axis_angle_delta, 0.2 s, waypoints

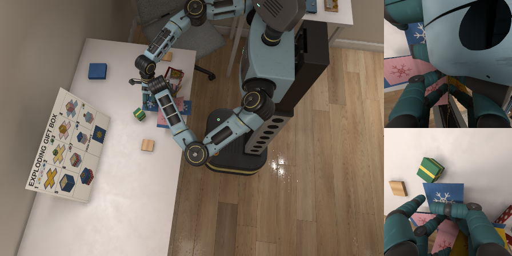R 507 100 884, -7 24 -97, 0 -97 -24, 15, tips 19 -49 131, 19 -18 103, -19 9 131, -19 -10 131. L 436 86 932, -4 -34 -94, 1 -94 34, 0, tips 18 5 128, 19 -6 129, -19 -5 131, -19 5 128. Base. Camera 270 706 2118, 2 -37 -93, -99 -12 2

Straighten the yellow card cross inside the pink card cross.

right position: -0.2 0.2 -0.2; rotation: 0.74 0.67 0.01 0.1; thumb: 0.0 0.0 0.0; index: 0.0 0.0 0.0; middle: 0.0 0.0 0.0; ring: 0.0 0.0 -0.1
left position: 0.0 0.0 -0.1; rotation: -0.71 0.70 -0.02 0.3; thumb: 0.0 -1.8 -1.0; index: 0.1 2.5 -1.6; middle: 0.1 3.5 -2.8; ring: 0.1 -3.6 -3.3
base: 0.0 0.0 0.0
